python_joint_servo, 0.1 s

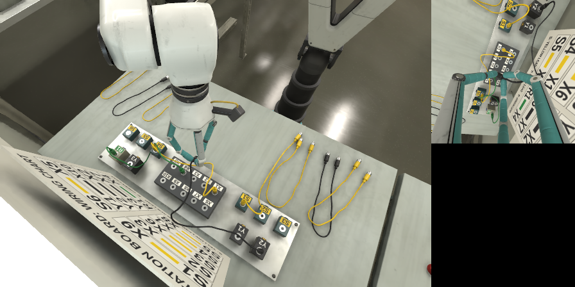R joints 116 42 -114 85 -77 77 -127, 618 -188 220, 17 2 -99, 96 -24 16, 14, tips 0 -22 199, 9 2 200, -7 6 200. Torso joints 388. Base. Camera 772 -46 688, -40 -22 -89, -45 89 -2
arm.servo_j([2.028, 0.729, -1.988, 1.486, -1.343, 1.346, -2.214])
arm.gripper.move(0.014)
arm.move_thumb(0.000, -0.022, 0.199)
arm.move_index(0.009, 0.002, 0.200)
arm.move_middle(-0.007, 0.006, 0.200)
torso.move(0.388)
base.move(0.000, 0.000, 0.000)

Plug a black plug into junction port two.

arm.servo_j([2.053, 0.728, -1.990, 1.542, -1.499, 1.224, -2.095])
arm.gripper.move(0.000)
arm.move_thumb(0.000, -0.021, 0.199)
arm.move_index(-0.001, 0.002, 0.198)
arm.move_middle(0.002, 0.004, 0.197)
